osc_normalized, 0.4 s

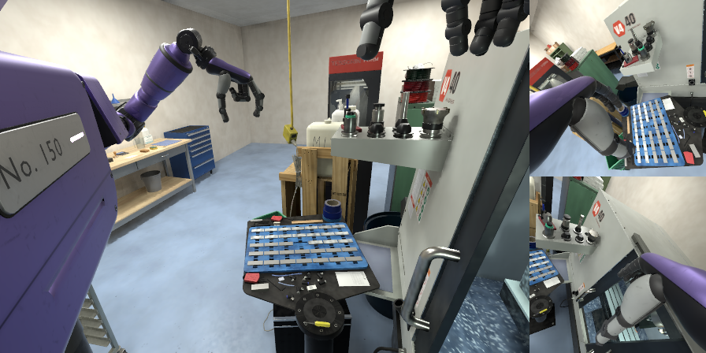R 658 -90 951, 0 0 -100, 100 0 0, 168, tips 26 -19 216, 37 182 218, 7 183 219, -22 184 213, -49 181 180. L 573 648 791, 6 -4 -100, -100 5 -6, 111, tips 26 -7 218, 41 -143 219, 11 -146 219, -17 -70 116, -37 -68 104. Camera 289 -383 911, 31 88 -37, 93 -36 -7

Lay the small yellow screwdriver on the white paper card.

[0.000, 0.000, 0.000, 0.000, 0.000, 0.000, -1.00, 0.000, 0.000, 0.000, 0.000, 0.000, 0.000, 0.000, 0.000, 0.000, 0.000, 0.000, 0.000, 0.000, 0.000, 0.000, -0.031, -0.050, -0.565, -0.016, -0.003, -0.011, 0.11, 0.000, -0.093, 0.000, -0.001, 0.103, 0.001, 0.000, 0.102, 0.001, 0.000, 0.000, 0.000, 0.000, 0.000, 0.000]
